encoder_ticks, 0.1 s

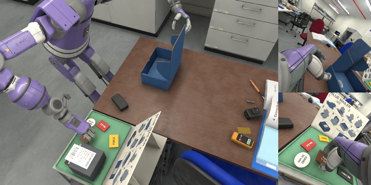R joints 73 107 -103 120 -19 -12 108, 282 -440 781, 0 5 -100, 100 -2 0, 41, tips 15 20 124, 21 76 125, 4 75 125, -12 74 122. L joints -35 114 2 89 53 53 102, 461 324 892, 3 -91 -42, -100 -4 1, 52, tips 15 -14 124, 21 -81 126, 4 -80 125, -12 -81 122. Torso joints 409. Base. Camera 768 -765 1771, -29 52 -80, 90 44 -4
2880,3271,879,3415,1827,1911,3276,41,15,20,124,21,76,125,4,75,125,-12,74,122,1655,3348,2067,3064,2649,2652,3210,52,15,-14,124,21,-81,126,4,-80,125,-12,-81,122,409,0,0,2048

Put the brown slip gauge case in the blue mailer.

2888,3267,870,3411,1821,1910,3280,26,15,26,123,21,71,125,4,75,125,-12,74,121,1655,3348,2067,3064,2649,2651,3210,52,15,-14,124,21,-81,126,4,-80,125,-12,-81,122,409,0,0,2048
